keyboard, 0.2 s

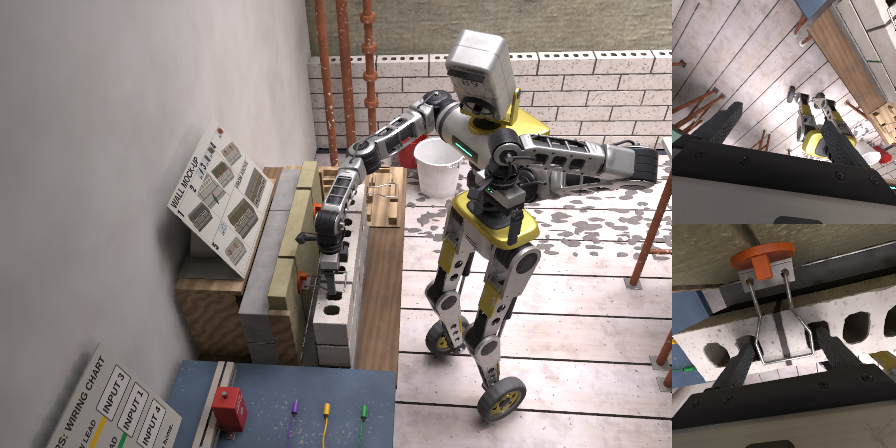R -101 1219 1145, 0 100 0, 11 0 99, 88. L 287 911 994, 0 100 0, -46 0 89, 110. Base. Camera 1470, -5 66 75, 100 8 0

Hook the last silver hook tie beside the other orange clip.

R> d1 r28 w7
